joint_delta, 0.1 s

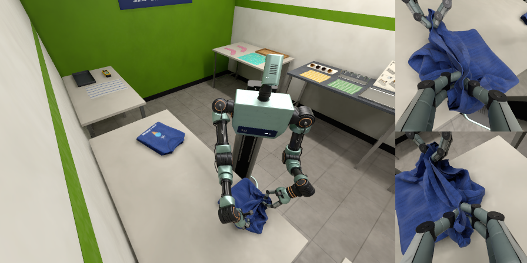R joints 45 -12 51 24 -112 -7, 549 -14 886, -35 46 -82, 89 43 -14, 0, tips 0 -7 143, 12 7 145, -12 7 145. L joints 0 5 116 50 -101 41, 422 95 887, 10 -69 -72, -92 -34 19, 0, tips 0 8 143, 12 -7 145, -12 -9 146. Torso joints 719. Base. Camera 1007 -176 1895, -73 -16 -67, -21 98 0

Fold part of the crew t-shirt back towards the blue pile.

R500500499500501500500t500509496i500492497m500492497 L518451482458471473500t500491496i500507497m500508497 B499503515
